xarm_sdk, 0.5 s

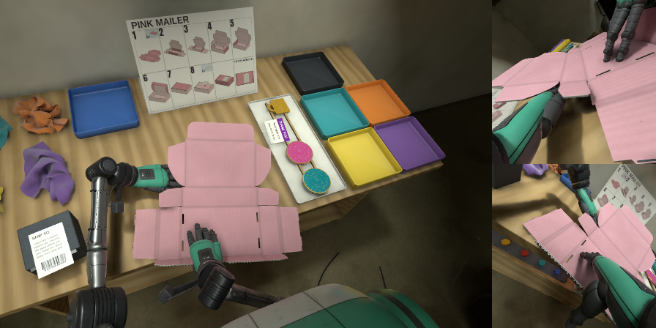R 375 49 805, -2 0 -100, 100 -7 -2, 96, tips -2 -5 122, 25 134 107, 0 149 105, -18 133 108, -35 118 92. L 617 90 784, -1 -17 -98, 5 98 -17, 28, tips 52 -104 77, 26 -140 101, 4 -153 102, -17 -145 97, -40 -122 86. Base. Camera 182 103 1654, 45 -29 -84, -35 -93 13
right.set_servo_cartesian([374.8, 48.7, 805.4, -178.9, 0.0, 85.9])
right.set_gripper_position(850)
right.move_thumb(-2.2, -4.6, 121.9)
right.move_index(24.8, 134.1, 107.3)
right.move_middle(0.0, 149.2, 104.8)
right.move_ring(-17.9, 133.0, 108.1)
right.move_little(-34.7, 117.8, 91.6)
left.set_servo_cartesian([616.8, 90.3, 783.7, -170.0, -0.3, 177.1])
left.set_gripper_position(249)
left.move_thumb(52.0, -103.8, 76.9)
left.move_index(26.1, -140.5, 100.8)
left.move_middle(4.0, -153.5, 101.7)
left.move_ring(-17.4, -145.3, 97.3)
left.move_little(-39.8, -122.4, 85.5)
base.move(0.0, 0.0, 0.0)

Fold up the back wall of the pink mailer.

right.set_servo_cartesian([374.3, 47.9, 786.9, -173.8, 0.2, 87.2])
right.move_thumb(-2.1, -3.9, 121.9)
right.move_index(29.2, 128.3, 112.0)
right.move_middle(2.0, 148.2, 106.8)
right.move_ring(-16.8, 129.7, 110.7)
right.move_little(-34.8, 117.9, 91.5)
left.set_servo_cartesian([617.2, 90.2, 785.7, -169.9, -0.3, 176.9])
left.set_gripper_position(248)
left.move_thumb(60.2, -104.5, 69.2)
left.move_index(26.3, -143.1, 97.1)
left.move_middle(3.9, -153.0, 102.1)
left.move_ring(-17.5, -145.3, 97.4)
left.move_little(-39.8, -122.5, 85.4)
